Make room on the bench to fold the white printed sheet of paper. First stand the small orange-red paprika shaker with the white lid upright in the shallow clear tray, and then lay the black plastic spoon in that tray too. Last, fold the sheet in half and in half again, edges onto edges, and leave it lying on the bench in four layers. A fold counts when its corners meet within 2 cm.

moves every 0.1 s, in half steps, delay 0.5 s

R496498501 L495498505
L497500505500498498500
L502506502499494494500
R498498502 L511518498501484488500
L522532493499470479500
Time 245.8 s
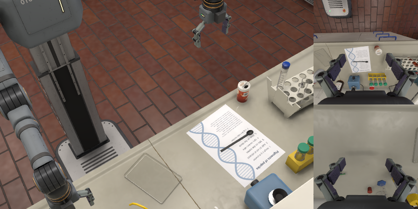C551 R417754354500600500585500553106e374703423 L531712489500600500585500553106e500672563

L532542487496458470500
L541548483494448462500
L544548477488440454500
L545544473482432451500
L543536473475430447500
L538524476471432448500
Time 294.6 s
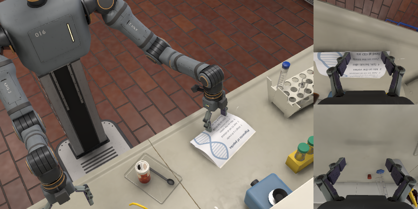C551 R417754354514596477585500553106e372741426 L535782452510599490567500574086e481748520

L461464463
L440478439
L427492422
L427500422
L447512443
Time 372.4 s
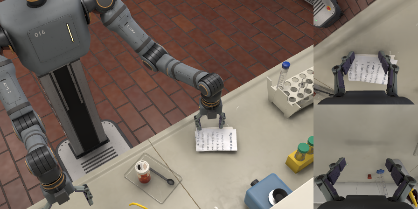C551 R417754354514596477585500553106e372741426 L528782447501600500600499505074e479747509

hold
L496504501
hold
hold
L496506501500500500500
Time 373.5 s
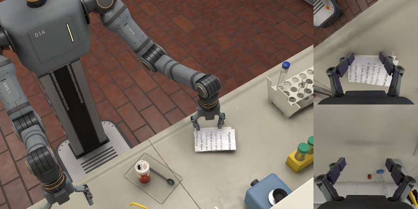C551 R417754354514596477585500553106e372741426 L527783447502600499600498505083e478748509

L512470503495502503500
L520460504491502504500
L525454506485502505513
L529452507474504504500
L525456506462506504500
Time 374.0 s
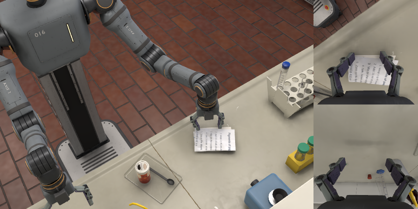C551 R417754354514596477585500553106e372741426 L526782447504600499600496505082e477749509

L517464506449508501500
L507470506440510501500
L499476506443510499500
L495480505452508502500
L493486503471504502500
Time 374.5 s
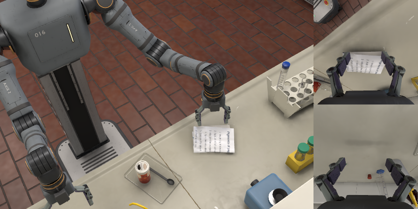C551 R417754354514596477585500553106e372741426 L531774447501599489600500503090e482746513

L496492501484502500500
hold
hold
hold
hold
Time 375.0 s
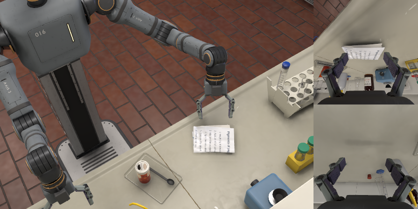C551 R417754354514596477585500553106e372741426 L533769448499589454600500497096e490742538

L492500500510496500474
L484504498522488501500
L474508496540478503500
L468512495554472504500
L470518495561474503500
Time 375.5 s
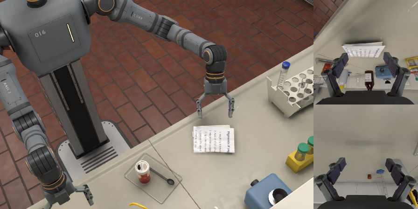C551 R417754354514596477585500553106e372741426 L533769448499586450600500497096e490740543

L475524494558480505500
L484530496546490504500
L490532498534496504500
L494532501522500501500
L496530501515500499500
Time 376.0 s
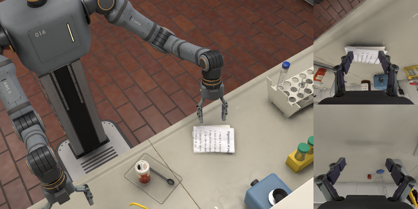C551 R417754354514596477585501553106e372741426 L530771448502596471600501508070e487745531

L496528501509500498500
L498524502
L498518502
L498512502500500500504
L496510501
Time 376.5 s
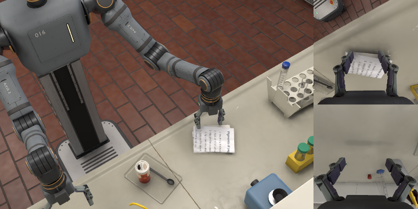C551 R417754354514596477585500553106e372741426 L527778447500600499599500515070e479746508

L496512501500500500508
L494512501
L492510500500500498504
L491510502
L491510502502500500503
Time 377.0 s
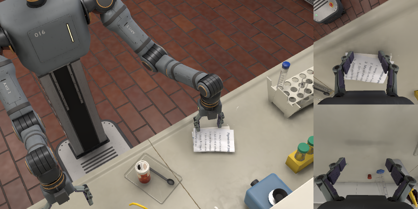C551 R417754354514596477585500553106e372741426 L527781447500600501599500515071e478747508

L489512502
L490512500500500502504
L489514502500500502500
L491512502
L493510503502500502496
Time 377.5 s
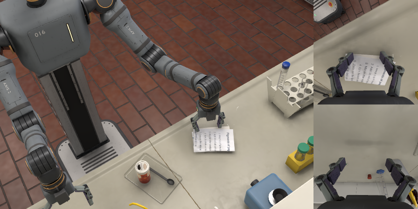C551 R417754354514596477585500553106e372741426 L526783447501600501599499515087e477748508

hold
L496510501502500502495
hold
hold
hold
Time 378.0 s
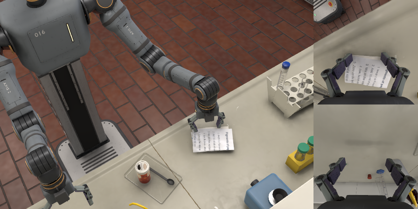C551 R417754354514596477585500553106e372741426 L525784446502600501599498515093e476749508

hold
hold
L497506503
hold
L497504503
